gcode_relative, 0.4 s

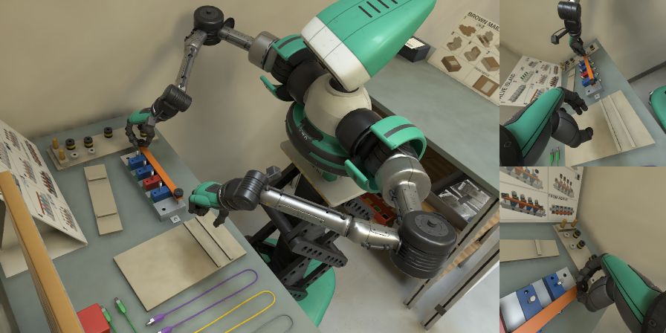R 478 -296 932, 2 2 -100, 61 -79 0, 17, tips 10 32 123, 23 59 123, 7 67 125, -10 43 56, -22 42 51. L 446 93 1012, 1 -1 -100, -28 96 -1, 34, tips 15 -23 124, 23 -71 125, 6 -71 125, -10 -40 66, -21 -39 60. Base. Camera 800 637 1801, -46 -57 -68, -85 50 16

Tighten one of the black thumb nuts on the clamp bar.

T1 G91 G1 X1.0 Y0.8 Z0.0 A0.1 B-0.3 C-19.0 S0.0
T1 M100 (thumb) 0.6 2.1 -1.1
T1 M100 (index) -0.3 -3.0 -0.6
T1 M100 (middle) 0.0 -5.0 -2.3
M100 (base) 0.4 -0.1 0.0
